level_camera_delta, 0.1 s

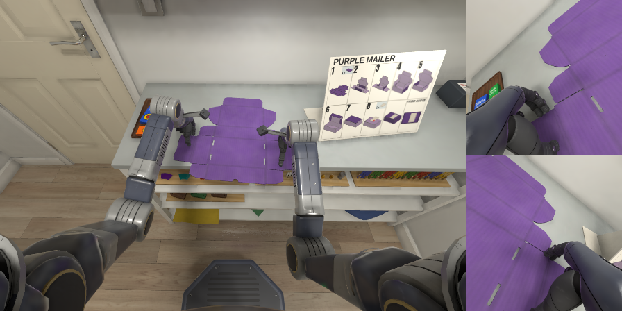R 182 597 435, -1 100 -8, 19 8 98, 96, tips 15 -12 123, 24 106 124, 6 108 125, -10 41 66, -21 39 59. L -171 596 499, 0 99 -16, 0 -16 -99, 47, tips 15 -16 124, 24 -78 125, 7 -78 125, -10 -40 66, -22 -39 60. Base. Head 0 55. Camera 1416, 0 82 57, 100 0 0

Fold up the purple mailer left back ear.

R492501490499494501500t500500500i500500500m500497501r500500500l501500500 L490502472498495500499t500500500i500500500m499500500r500500500l500500500 B500500500
